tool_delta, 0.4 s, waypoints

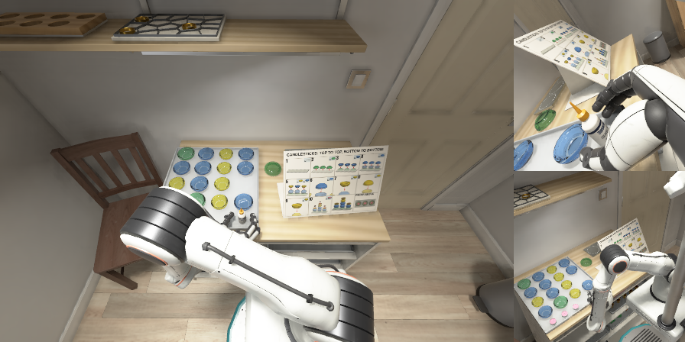R -62 778 393, 16 35 92, 98 0 -18, 65, tips 21 23 177, 33 110 178, 9 110 178, -14 57 94, -30 56 85. Base. Head 0 50. Camera 828, 0 77 64, 100 0 0

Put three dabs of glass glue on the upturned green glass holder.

R500501500500500500483t500508500i500489500m500491500r500500499l500500500 B500500500 E499500
